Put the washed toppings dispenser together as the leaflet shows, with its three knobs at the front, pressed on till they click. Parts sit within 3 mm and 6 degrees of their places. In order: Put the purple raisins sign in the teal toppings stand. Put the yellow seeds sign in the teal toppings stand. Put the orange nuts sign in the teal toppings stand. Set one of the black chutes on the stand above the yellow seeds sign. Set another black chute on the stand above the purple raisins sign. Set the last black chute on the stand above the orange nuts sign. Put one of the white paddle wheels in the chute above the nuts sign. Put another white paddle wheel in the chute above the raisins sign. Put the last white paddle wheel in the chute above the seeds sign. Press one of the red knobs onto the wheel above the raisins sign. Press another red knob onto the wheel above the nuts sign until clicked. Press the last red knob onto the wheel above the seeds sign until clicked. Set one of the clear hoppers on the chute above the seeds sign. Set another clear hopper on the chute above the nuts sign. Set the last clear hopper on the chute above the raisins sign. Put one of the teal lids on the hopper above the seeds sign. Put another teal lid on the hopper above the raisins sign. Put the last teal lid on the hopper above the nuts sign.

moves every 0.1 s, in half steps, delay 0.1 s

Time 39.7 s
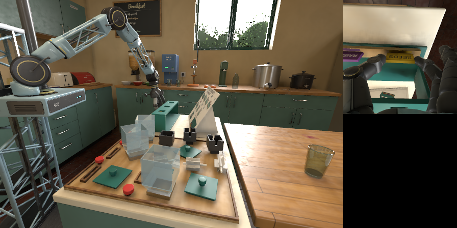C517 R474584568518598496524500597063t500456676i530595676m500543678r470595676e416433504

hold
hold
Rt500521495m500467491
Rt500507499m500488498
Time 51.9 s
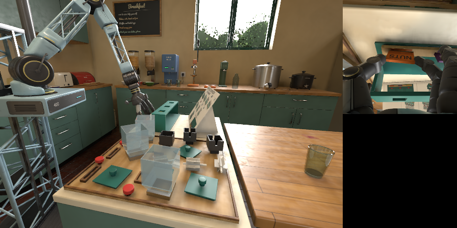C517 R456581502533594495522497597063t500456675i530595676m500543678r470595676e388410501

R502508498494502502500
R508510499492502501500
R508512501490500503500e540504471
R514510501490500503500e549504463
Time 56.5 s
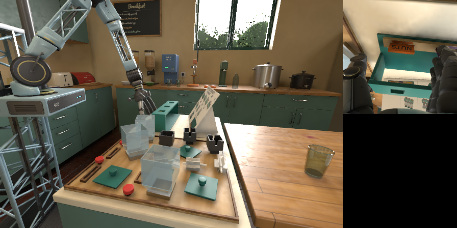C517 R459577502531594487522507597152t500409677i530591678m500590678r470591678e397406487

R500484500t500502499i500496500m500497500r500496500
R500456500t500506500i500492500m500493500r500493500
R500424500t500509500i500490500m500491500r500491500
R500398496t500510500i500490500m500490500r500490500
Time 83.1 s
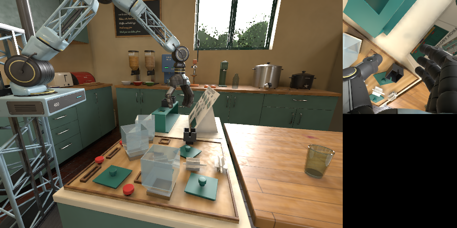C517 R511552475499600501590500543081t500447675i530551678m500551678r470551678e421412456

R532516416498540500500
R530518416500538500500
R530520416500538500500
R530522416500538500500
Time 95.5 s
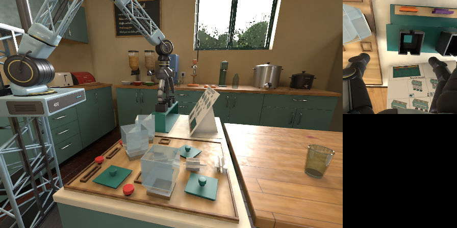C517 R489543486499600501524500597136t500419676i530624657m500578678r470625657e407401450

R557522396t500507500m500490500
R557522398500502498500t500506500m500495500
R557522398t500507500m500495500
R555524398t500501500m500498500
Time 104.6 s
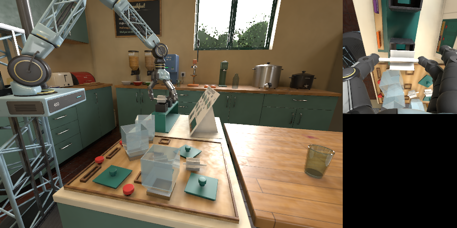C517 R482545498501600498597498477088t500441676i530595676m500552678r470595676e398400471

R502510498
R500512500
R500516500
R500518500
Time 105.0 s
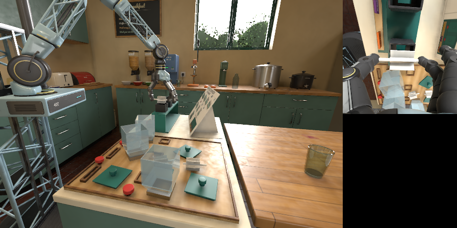C517 R482547498500600499597500477088t500441676i530595676m500552678r470595676e400401471

R500520498
R498520500
R500518500
R500516500
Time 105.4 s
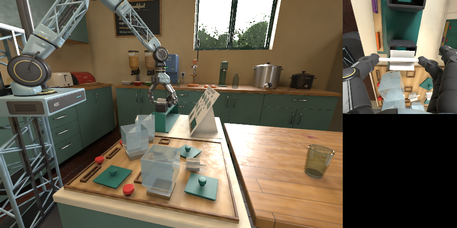C517 R482551498500600499597500477088t500441676i530595676m500552678r470595676e402403472

R500518498
R498520498
R500518500
R500516500
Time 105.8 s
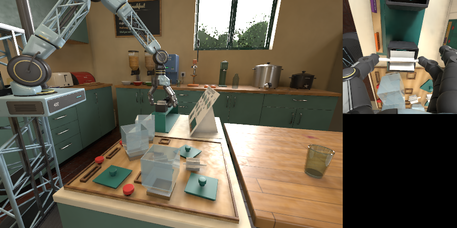C517 R482555498500600499597500477088t500441676i530595676m500552678r470595676e403404473

R500512500
R500510500
hold
hold
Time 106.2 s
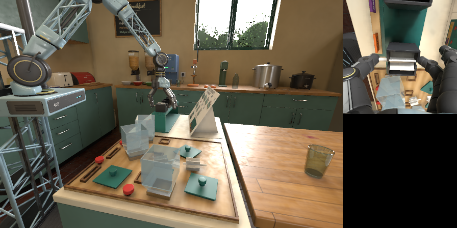C517 R482557498500600499597500477088t500441676i530595676m500552678r470595676e405405474

hold
Rt500507500m500490500
Rt500502500m500497500
Rt500499500m500501500
hold
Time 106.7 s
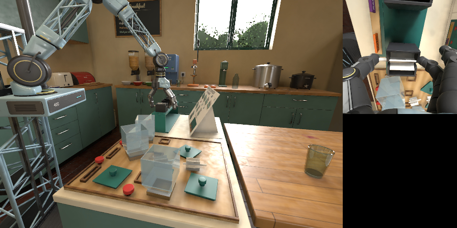C517 R482558498500600499597500477090t500440676i530595676m500553678r470595676e405406474

Rt500499500
Rt500499500m500501500
Rt500497501m500503500
Rt500495501m500504500
Rt500495501i500505497m500504500r500505497
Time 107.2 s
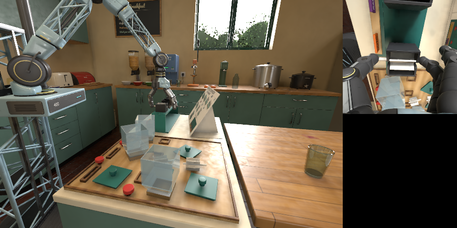C517 R482558498500600499597499477095t500437676i530595676m500555678r470595676e405406474

Rt500492500i500516491m500506500r500516491
Rt500492499i500517491m500508500r500520488
Ri500516490m500508500r500517489
Ri500514490r500512492
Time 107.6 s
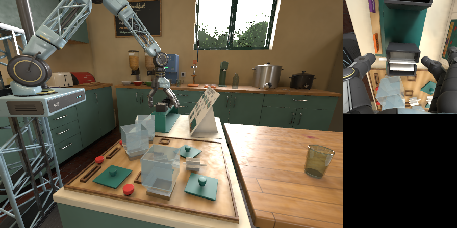C517 R482558498500600499597499477110t500430677i530611668m500563678r470611667e405405474

Ri500511491r500508494
Rt500501500i500508493r500507495
Rr500505496
R500486500m500499500
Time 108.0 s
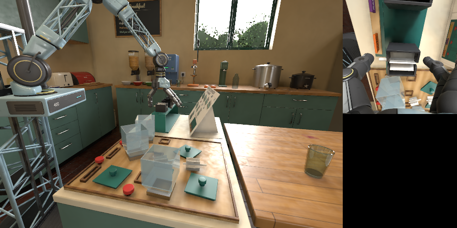C517 R482558498500600499597499477116t500427676i530623658m500566678r470623658e405405474

R500458500t500505500i500501499
R503432488t500503500i500500501m500496500e465472485
R510422467t500506501i500497503m500491501r500498501e464470475
R520446439t500502500i500501500m500500501r500502498
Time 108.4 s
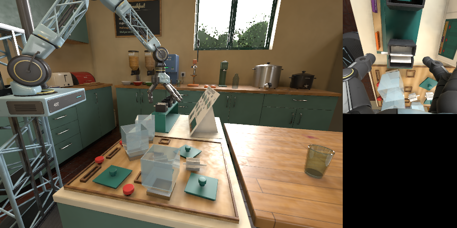C517 R482548496501600499597499477110t500431676i530624657m500564678r470623659e401402472

R532484410500498500500i500501499m500503500r500504496
R538514394r500503497
R540524389500496500500m500502499r500505496
R538524390
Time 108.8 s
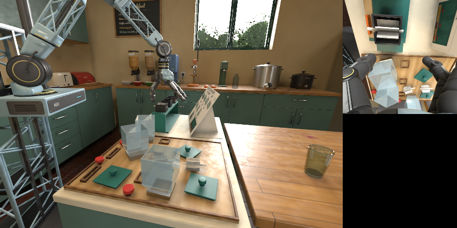C517 R489546479501600499598499478109t500432676i530625657m500565678r470620661e401400465

R538522390500498500500
R538524390500498500500
R540524391500496498500
R538524390
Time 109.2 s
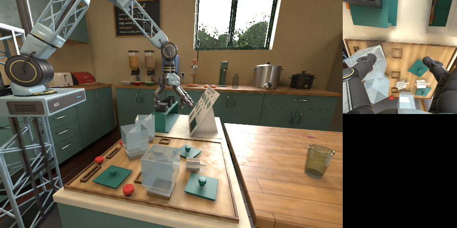C517 R497550457500600500598500481109t500433676i530625657m500565678r470623658e409403456

R538522390498496498500
R540522391
R538524390
R538522390500498498500
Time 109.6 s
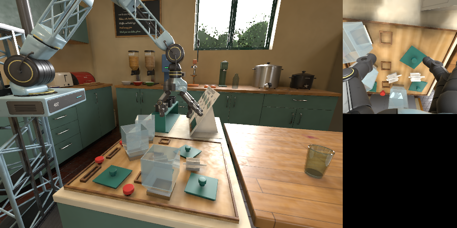C517 R505555435501600499599499483109t500433676i530625657m500565678r470624658e417408446

R538522390500496498500
R538522390500496498500
R538524390
R538524392498496498500
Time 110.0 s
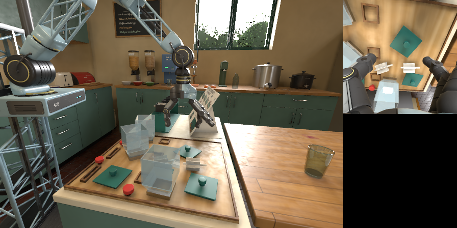C517 R513560413502600500599498486109t500433676i530625657m500565678r470624658e425414435

R538524392
R535534400
R530550412500498500500
R522564437
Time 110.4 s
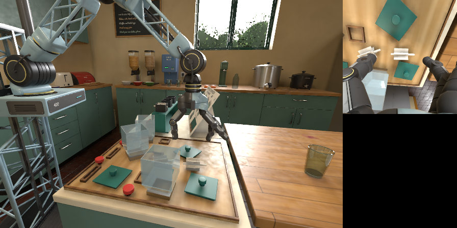C517 R520566392502600500599498487109t500433676i530625657m500565678r470624658e432423423

R513570465500498498500
R505556486
R500528496
hold
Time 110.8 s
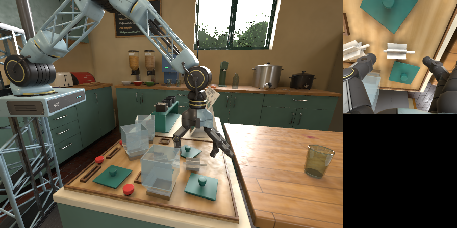C517 R523578385502600500599498489109t500433676i530625657m500565678r470624658e439433416

hold
hold
R498516502
R498530502
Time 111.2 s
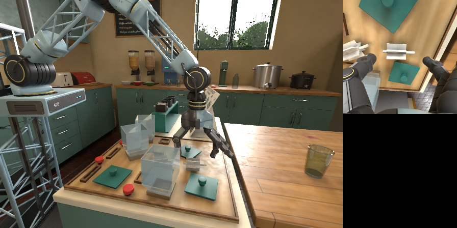C517 R523578385502600500599498488109t500433676i530625657m500565678r470624658e439433416

R498540502
R500536500
R498534500
R500530500
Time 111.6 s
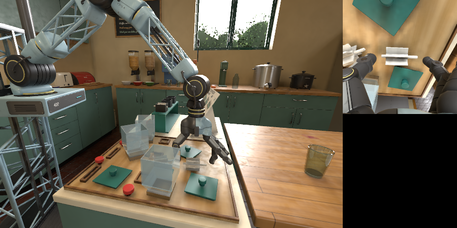C517 R522586386502600500599498488109t500433676i530625657m500565678r470624658e441437415

R500520500
hold
hold
hold
Rt500504500m500496500r500501499
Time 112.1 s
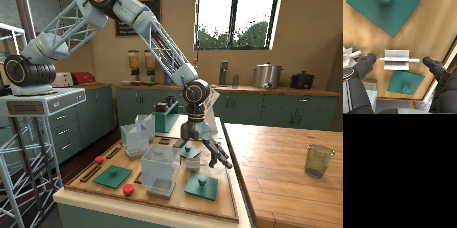C517 R522589385502600500599498488109t500433676i530625657m500565678r470624658e443439414

Rt500508500m500493500
Rt500511500m500490500
Rt500510500m500489500
Rm500490500
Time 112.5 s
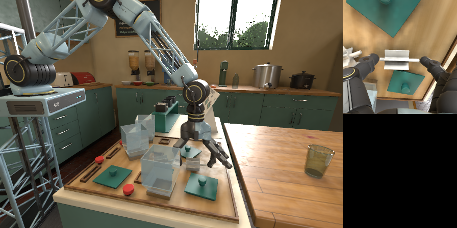C517 R522589385502600500599498488093t500440676i530625657m500557678r470623659e443439414

Rt500494500m500499500
Rt500497500i500498502m500495500r500501499
Rt500501500i500493506m500491500r500497502
Rt500508500i500493506m500485499r500493506
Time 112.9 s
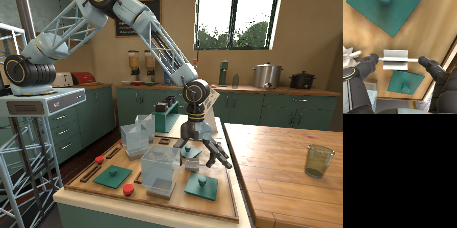C517 R522589385502600500599498488091t500439676i530624658m500553678r470622659e443439414

Ri500492506r500492507
Rt500510500i500492506m500487499r500494505
Ri500492506r500495504
R500488500i500492505r500496503
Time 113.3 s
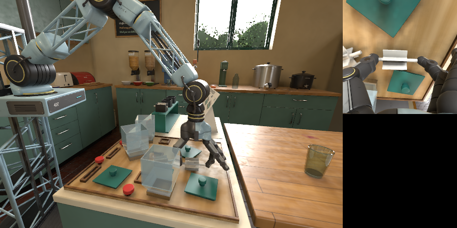C517 R522589385502600500599498488088t500439676i530614665m500551678r470613667e443439414

R500468500i500492505m500487499r500497502
R500452500i500492505r500498501
R498450502i500492505e485472517
R500462500i500492504r500498501e489480515
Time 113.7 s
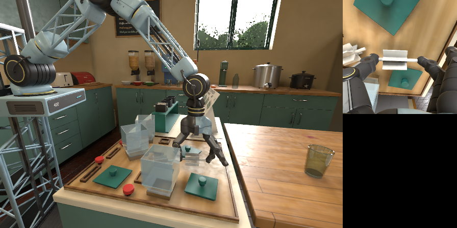C517 R522582385503600500599497488088t500440676i530604672m500551678r470608670e441436415

Rr500496503e495492508
R500496498
Ri500496502
Rr500502499
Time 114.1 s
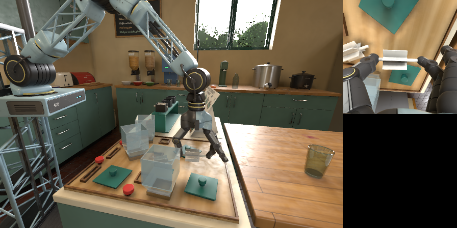C517 R522579385502600500599498488088t500440676i530597675m500551678r470605672e439434417

R500494502
R497470510500494500500
R494444524500486500500
R489442543498476500500
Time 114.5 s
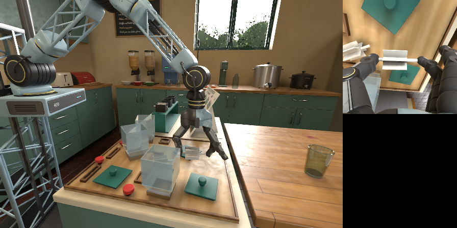C517 R522576387503600500600497491088t500440676i530594677m500551678r470606672e438432417

R486458557500466500500
R485474567500462502500
R485476567500460502500
R485478567498460502500
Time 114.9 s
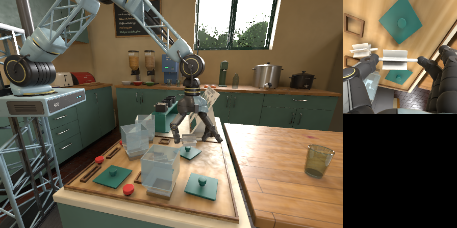C517 R519567398503600500599497514088t500440676i530594677m500551678r470606672e433424421

R485478567500462500500
R485478565500462500500
R485478567500460502500
R485478567498460502500
